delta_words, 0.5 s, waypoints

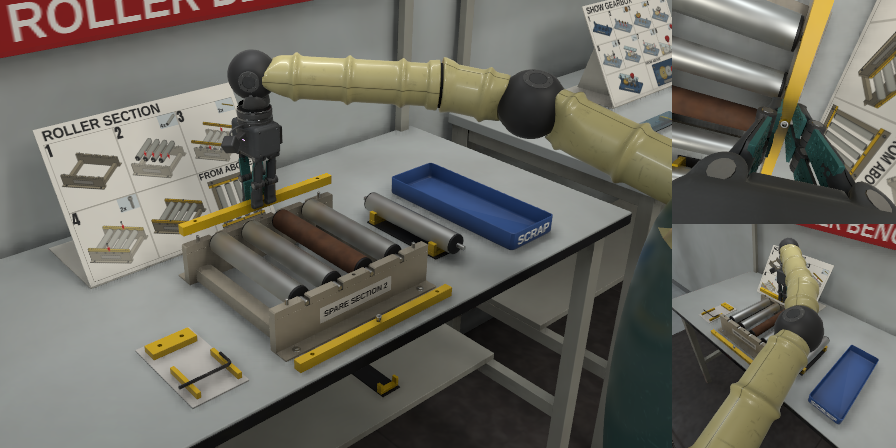R -148 652 1343, 0 100 0, -64 0 77, 15. Camera 783, 0 47 88, 100 1 0

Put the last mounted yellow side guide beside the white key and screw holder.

R left 7 near 10 ccw 1 close 15
